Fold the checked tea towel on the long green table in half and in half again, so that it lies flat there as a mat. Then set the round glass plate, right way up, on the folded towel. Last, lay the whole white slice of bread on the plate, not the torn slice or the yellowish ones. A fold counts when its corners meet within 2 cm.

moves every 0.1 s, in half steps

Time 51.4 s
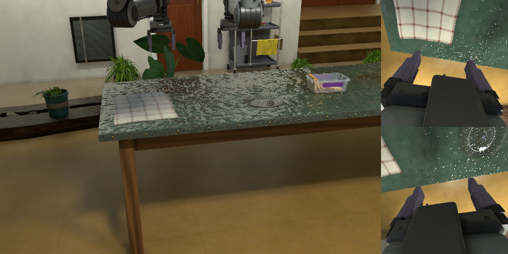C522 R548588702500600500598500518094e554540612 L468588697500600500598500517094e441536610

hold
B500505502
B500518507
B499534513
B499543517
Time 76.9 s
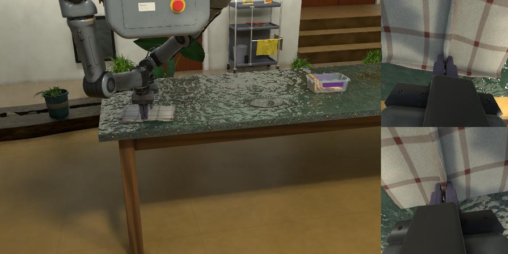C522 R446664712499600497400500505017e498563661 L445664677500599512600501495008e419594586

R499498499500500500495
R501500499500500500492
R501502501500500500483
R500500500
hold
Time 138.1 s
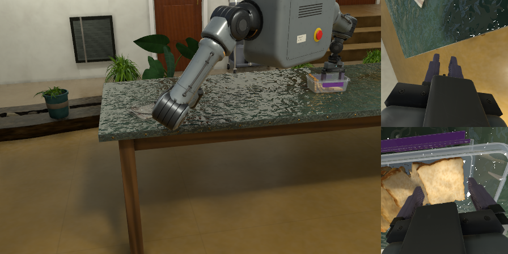C522 R697660776500600500598500517094e679568709 L470652640448579534574561471022e485602534

R500508500
R499516501
R499518501501500501500
R500516500
hold
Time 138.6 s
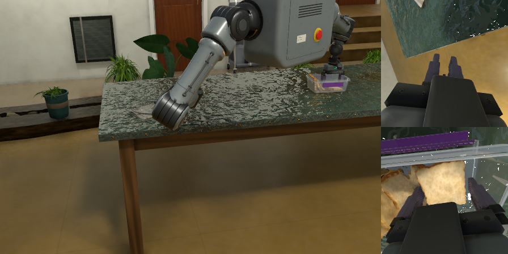C522 R697663776499600500598501518094e677569710 L470652640448579534574561471022e485602534

hold
hold
R499504499500500497477
hold
R501504499500500500500
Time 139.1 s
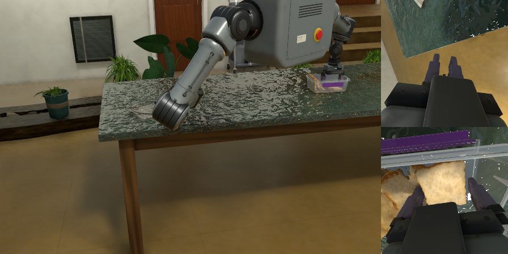C522 R697663776500600500598500518094e678570710 L470652640448579534574561471022e485602534

hold
hold
hold
hold
hold
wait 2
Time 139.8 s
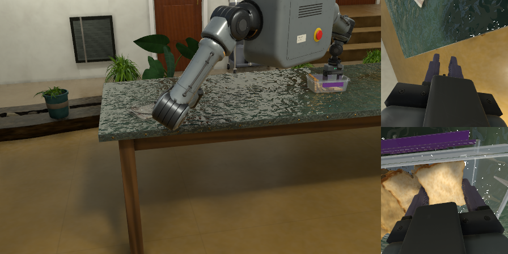C522 R697663776499600500598501518071e677570710 L470652640448579534574561471022e485602534

R501478499
R501452499
R504430501500500497500
R503420500
R500412500e533440490
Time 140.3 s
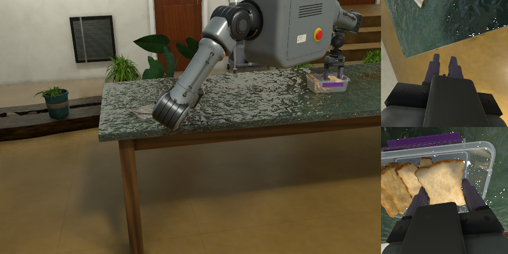C522 R698650776501600500598499517071e685562707 L470652640448579534574561471022e485602534

R494414500e525438494
R472436508500492500500e511448503
R446462514497484500500e493456513
R443486514499484501500e489474517
R455500514500488500500e487500510
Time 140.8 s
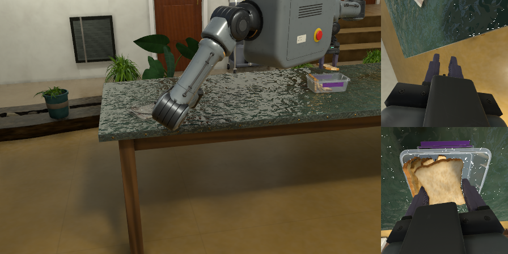C522 R688635778501600500597499526071e686549708 L469652640448579534574561471022e485602534

R475506506500492500500
hold
hold
hold
hold
R500502500 B500501500
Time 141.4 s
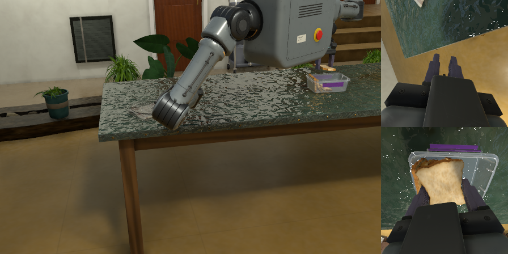C522 R685636779501600500596499529071e686550709 L470652640448579534574561471022e485602534

B501502501
B501503503
B501505504
B501506504
B502507505
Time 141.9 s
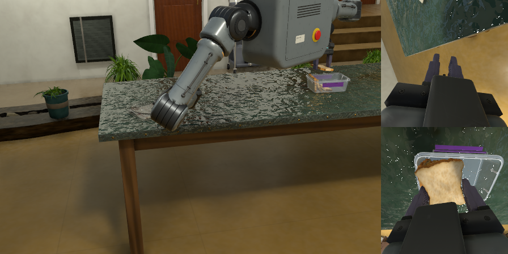C522 R682636779501600500595499530071e682551709 L467652638448579533574561472022e484602532

B502507506
B502508507
B503509508
B503510508
B503510508
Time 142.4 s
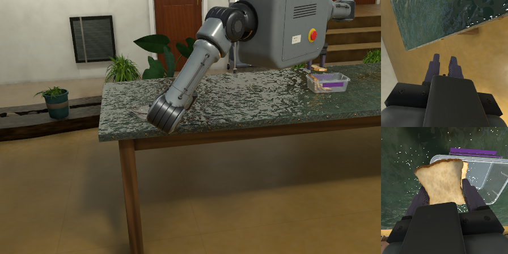C522 R672636780501600500594499533071e675551709 L462652633447579532575561474022e481602527

B503510507
B502509507
B502509508
B502509508
B503509507
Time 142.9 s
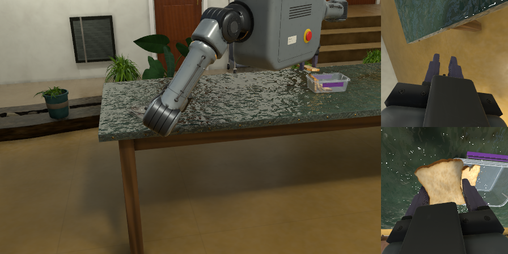C522 R662636780501600500593499536071e667551710 L456652626446579530576561476022e478602522

B502507506
B502506505
B501505504
B501504503
B501503502
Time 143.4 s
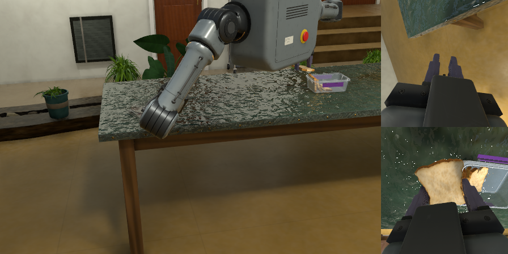C522 R656636779501600500593499537071e662551710 L453652623446579529576561477022e477602518

hold
B501502502
B502508506
B504516513
B506525520
